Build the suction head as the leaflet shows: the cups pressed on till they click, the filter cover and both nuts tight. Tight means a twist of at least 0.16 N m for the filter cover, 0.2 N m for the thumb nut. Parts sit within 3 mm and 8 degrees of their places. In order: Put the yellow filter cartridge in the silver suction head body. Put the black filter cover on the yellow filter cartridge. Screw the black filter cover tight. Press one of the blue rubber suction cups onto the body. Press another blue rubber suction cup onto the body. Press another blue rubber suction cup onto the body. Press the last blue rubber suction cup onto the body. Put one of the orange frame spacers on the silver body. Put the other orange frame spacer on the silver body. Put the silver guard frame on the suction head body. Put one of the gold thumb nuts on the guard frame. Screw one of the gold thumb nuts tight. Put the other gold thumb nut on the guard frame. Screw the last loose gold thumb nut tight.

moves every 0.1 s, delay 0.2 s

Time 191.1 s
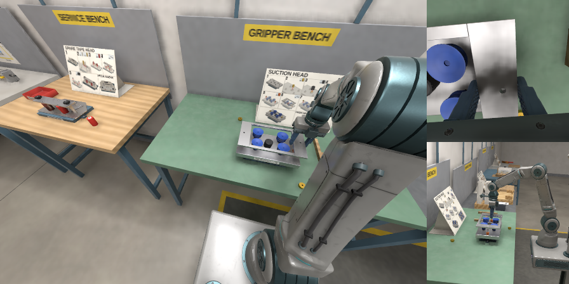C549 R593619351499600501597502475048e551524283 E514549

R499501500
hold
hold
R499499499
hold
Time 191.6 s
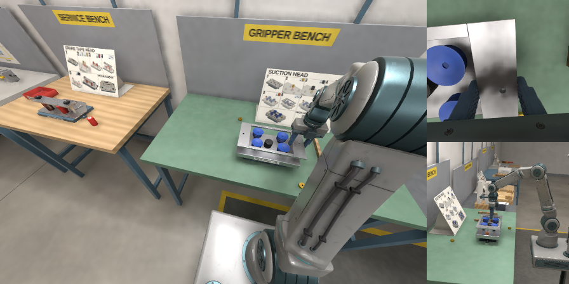C549 R593621351499600501597501475048e551524284 E514549

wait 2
R500499500
hold
R500500500
R499501499
R499501499
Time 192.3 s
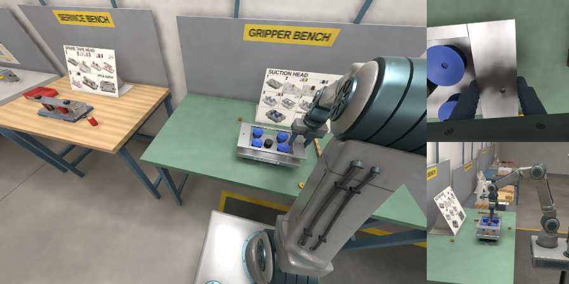C549 R593621351499600501597501475048e551524284 E514549

R499501500501500502500
R500501500
R500501500
R499501500
R499501500
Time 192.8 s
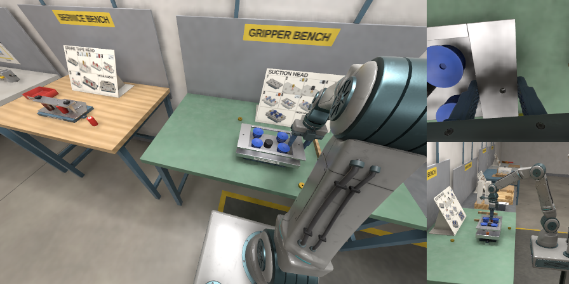C549 R593623351498600501597502475048e552524284 E514549

R500501500
R500501500
hold
hold
hold
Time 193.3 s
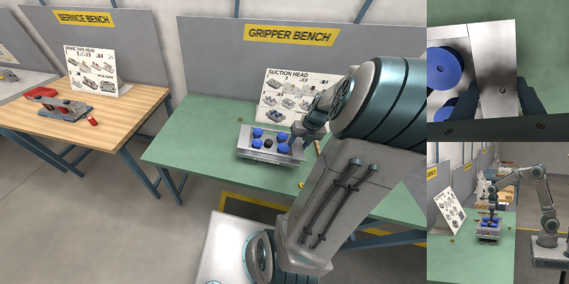C549 R593624351498600501597502475048e552525285 E514549

R499500500
R499502500
R499503500
R499503500
R499503499
R500504499
R500503500
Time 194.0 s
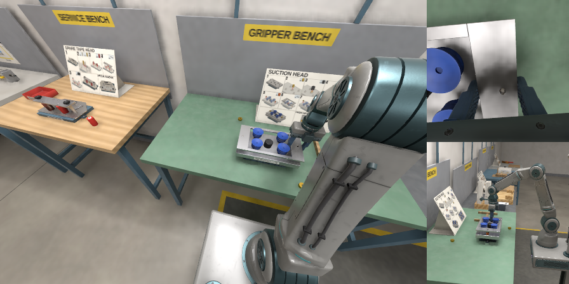C549 R593626351498600501597502475048e552525286 E514549

R499502500
R499501500
R499501500
R500500500
hold
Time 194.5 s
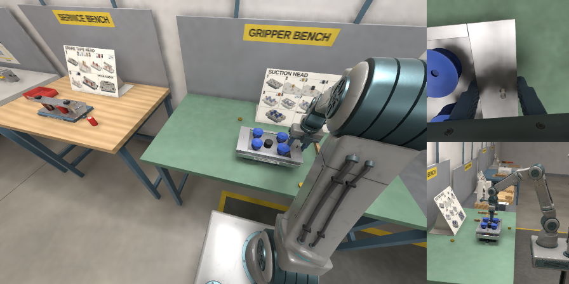C549 R593628351498600501597502475048e552525287 E514549

hold
hold
R500500500500500500515
R500500500500500500508
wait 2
R500498500
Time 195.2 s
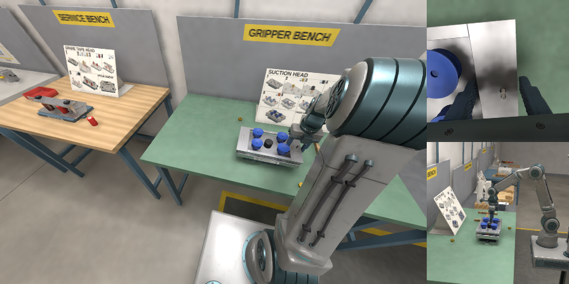C549 R593628351499600501597501475056e552525287 E514549

R500489500
R500479499
R500471496
R500469492500499499500
R501478478
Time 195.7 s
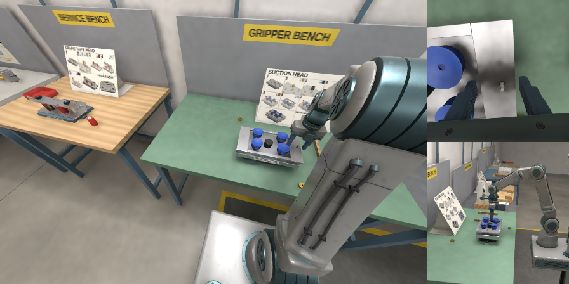C549 R593622350498600501597502475056e552525284 E514549

R501490464499500500492
R502501456
R502508456
R501511457
R500512460
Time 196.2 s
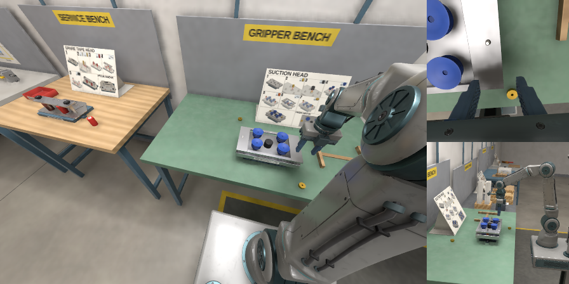C549 R593615337499600501597501475048e550521269 E514549

R500516464
R501523470
R502532481
R501537491
R501531497
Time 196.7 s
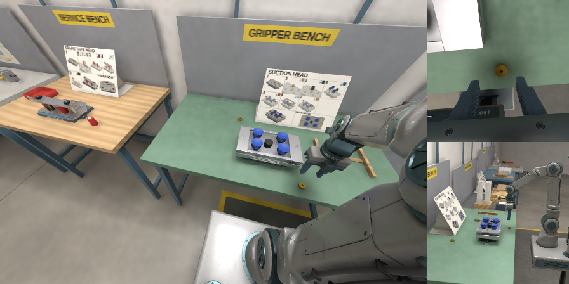C549 R594623317499600501597501475048e549519257 E514549

R501521498
R500512499
R499506500
R499502501
R500501500
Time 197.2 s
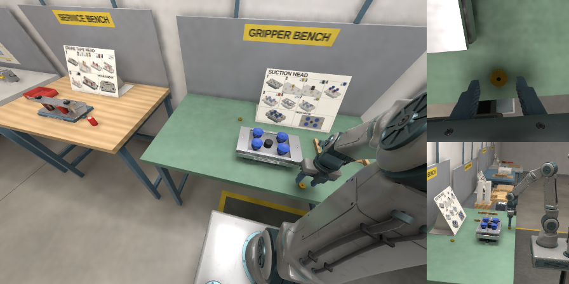C549 R594637314499600500597501475048e551520265 E514549

hold
hold
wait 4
R501500500
hold
hold
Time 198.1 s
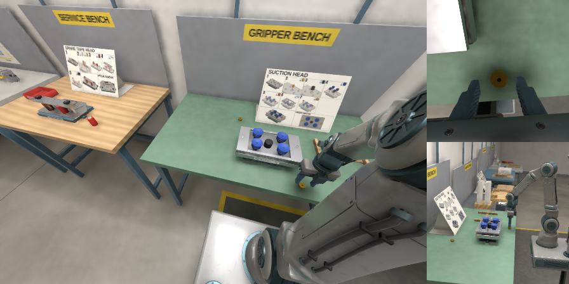C549 R594638314499600500597501475048e551520266 E514549

hold
R500504500
R501508499
R501512499
R501514499
R500512500
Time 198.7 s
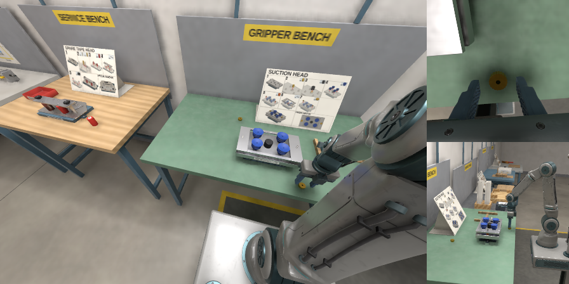C549 R594640314499600500597501475048e552520267 E514549

R500508500
R500504500
hold
hold
R500500500500500500460
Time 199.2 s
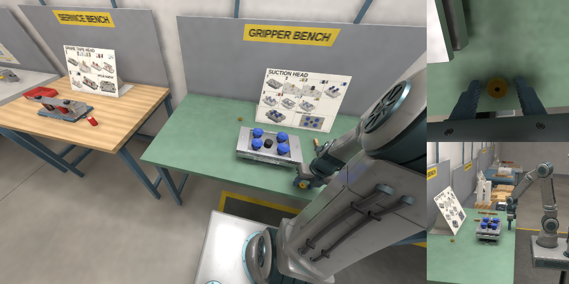C549 R594645314499600500597501475048e553521272 E514549

R500500500500500500460
R500500500500500500460
R500500500500500500490
R500500500500500500490
R500500500500500500490
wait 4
R500489500500498500500
R500478500500494500500
